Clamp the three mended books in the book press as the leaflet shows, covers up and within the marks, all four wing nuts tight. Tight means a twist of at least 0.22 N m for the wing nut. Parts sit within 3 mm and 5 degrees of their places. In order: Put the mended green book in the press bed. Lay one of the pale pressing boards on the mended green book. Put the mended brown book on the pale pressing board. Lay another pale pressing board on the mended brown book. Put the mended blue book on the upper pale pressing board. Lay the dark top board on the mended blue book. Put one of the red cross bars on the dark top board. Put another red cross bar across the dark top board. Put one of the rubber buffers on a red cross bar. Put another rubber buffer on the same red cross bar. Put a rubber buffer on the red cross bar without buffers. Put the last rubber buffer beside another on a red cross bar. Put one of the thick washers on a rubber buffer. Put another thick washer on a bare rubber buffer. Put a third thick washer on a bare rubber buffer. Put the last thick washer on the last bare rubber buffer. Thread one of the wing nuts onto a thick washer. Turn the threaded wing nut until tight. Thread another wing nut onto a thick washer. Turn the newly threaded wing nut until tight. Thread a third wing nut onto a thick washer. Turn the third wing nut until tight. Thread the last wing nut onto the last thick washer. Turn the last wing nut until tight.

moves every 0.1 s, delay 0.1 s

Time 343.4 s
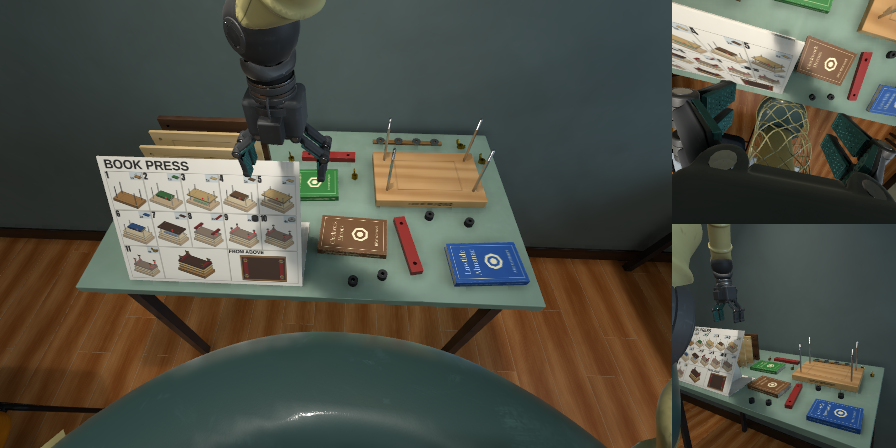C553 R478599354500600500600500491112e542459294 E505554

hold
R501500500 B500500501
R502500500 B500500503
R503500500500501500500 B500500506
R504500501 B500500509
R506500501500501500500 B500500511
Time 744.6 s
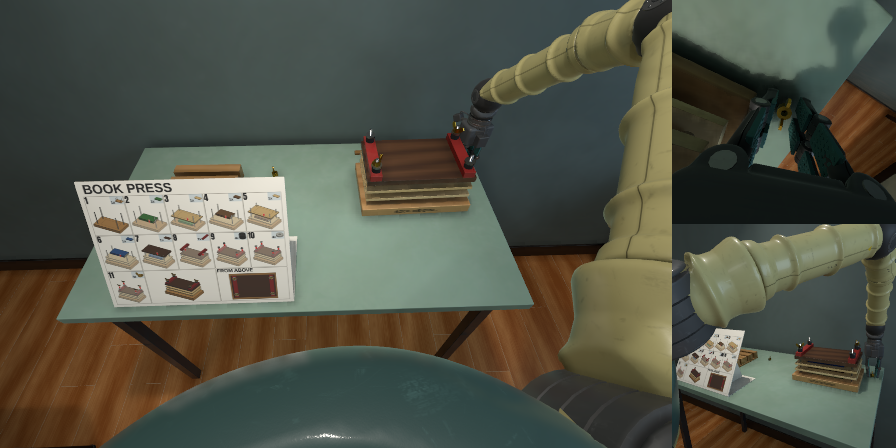C552 R602675454500600500597500525026e609539363 E486552

R500499500500500500474
hold
hold
hold
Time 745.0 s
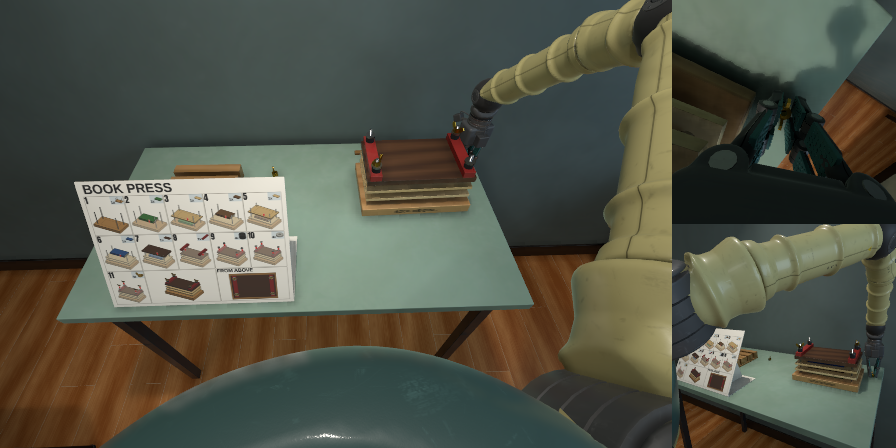C552 R602675454500600500597500525014e609539363 E486552

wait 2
R499488499
R498475499
R501462499e507478488
R506455499e510476485
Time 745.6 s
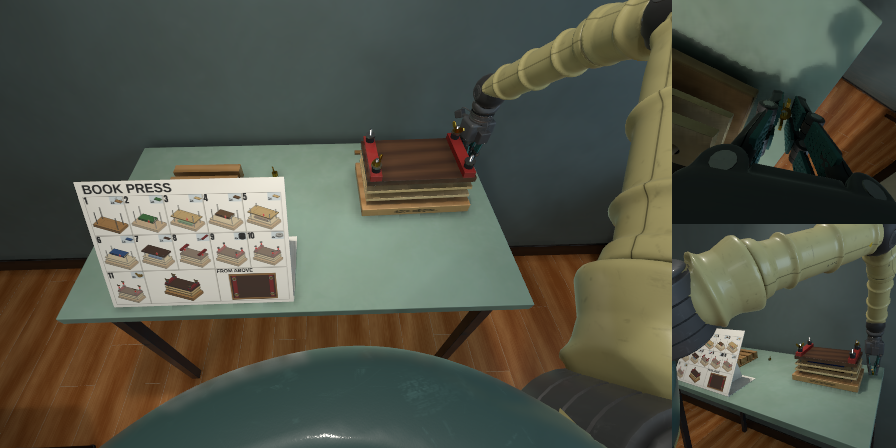C552 R602670454500600500597500525014e610535362 E486552

R508454496500499500500e510474483
R507456493e509473482
R503457489500498500500e509472481
R500457485499497500500e509471479
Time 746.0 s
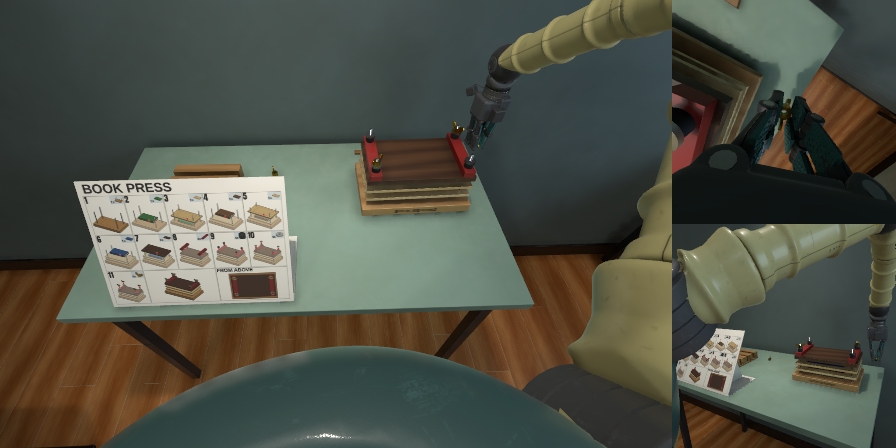C552 R605651452500600501597500526014e614523354 E486552

R497458482499497499500e508472478
R496460481499496499500
R492467476499495500500
R487475471499495500500
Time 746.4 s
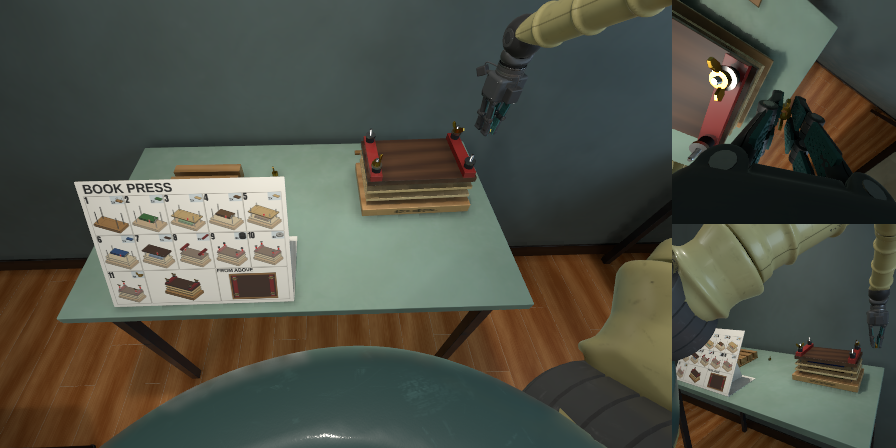C552 R604633445501600501595499531014e619511344 E486552

R482483465499494500500
R477487462499493500500
R475490461499493500500e503479478
R475491463499493500500e503481480
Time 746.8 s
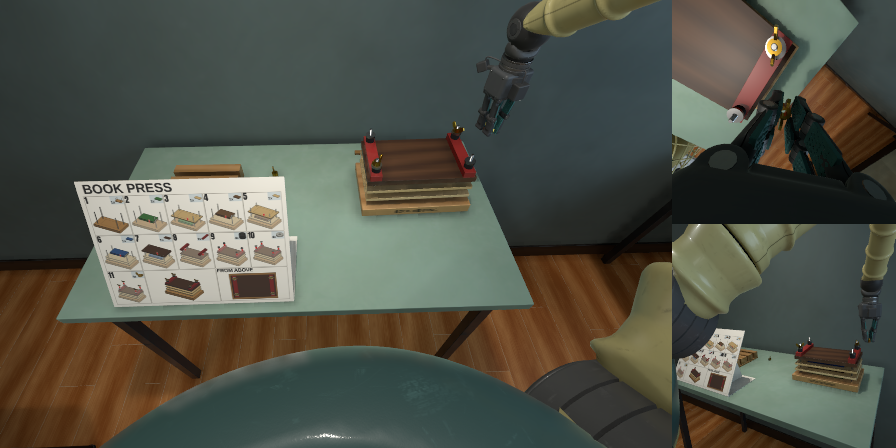C552 R597624431500600500592500539014e621499333 E486552

R477493467499493500500e501484483
R480496473500494500500
R487505483
R495511492499499500500
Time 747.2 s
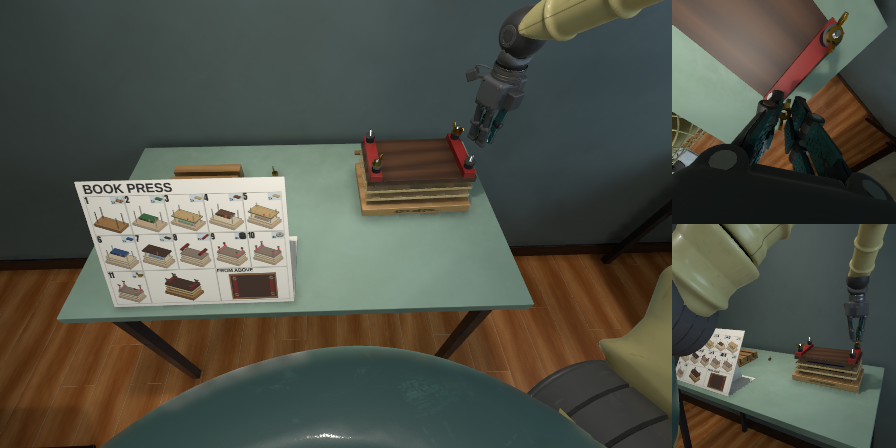C552 R587622416501600501588499548014e621492326 E486552

R499512498
R500508500
R499504500
R499502499
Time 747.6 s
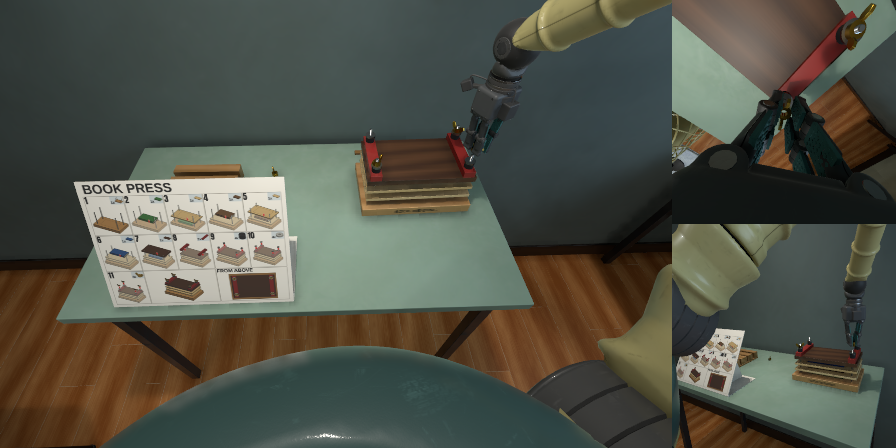C552 R586626414500600500587500549014e620493327 E486552

hold
hold
hold
R500501500
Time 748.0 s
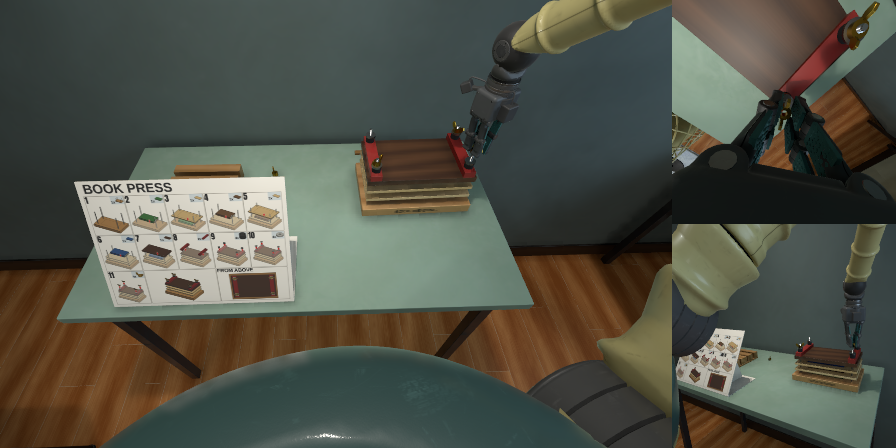C552 R586627414500600500587500549014e620493328 E486552

R500503501
R501504501
R501504500
R500504499
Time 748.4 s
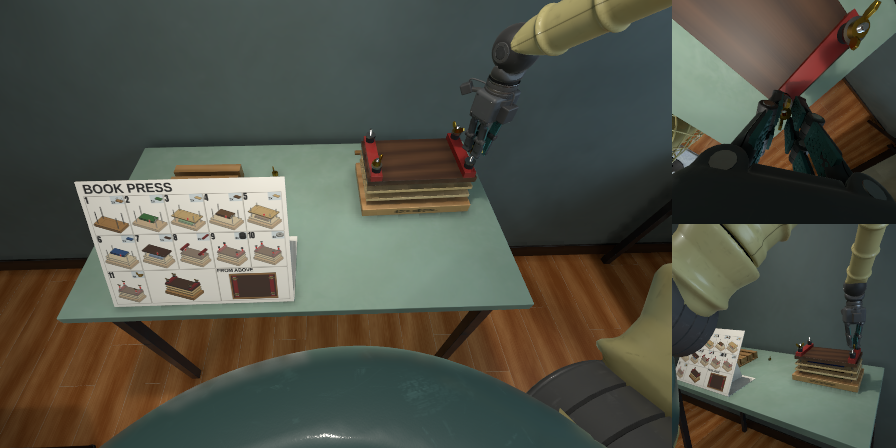C552 R587628415501600500587500549014e620494328 E486552

R498504498
hold
hold
hold
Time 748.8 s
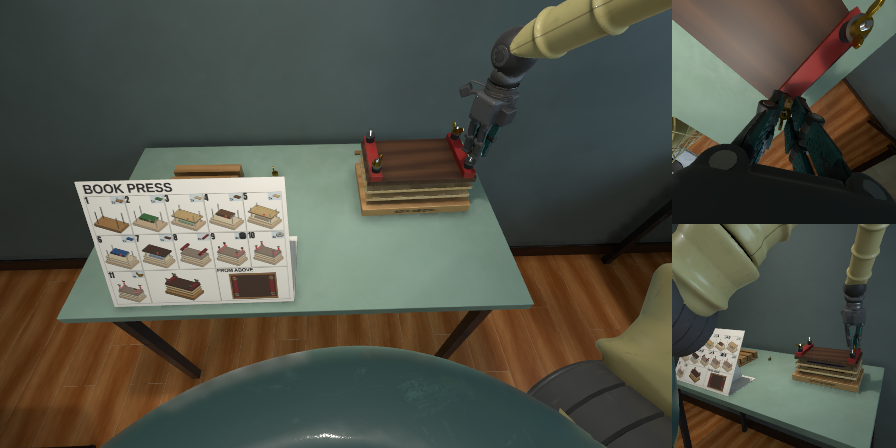C551 R587629415501600500587499549014e620494329 E486552

R500499500
hold
hold
R500502500
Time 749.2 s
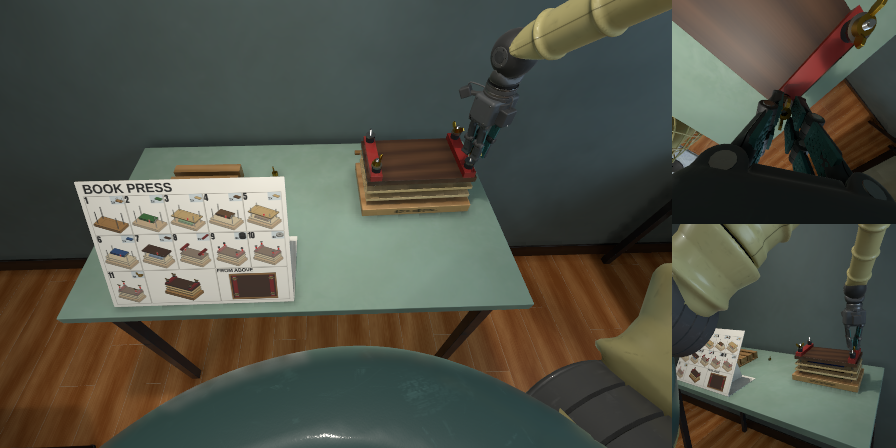C552 R587630415500600500587500549014e620494329 E486552

R500504500
R500504500
R499504499
R500503499e503503501
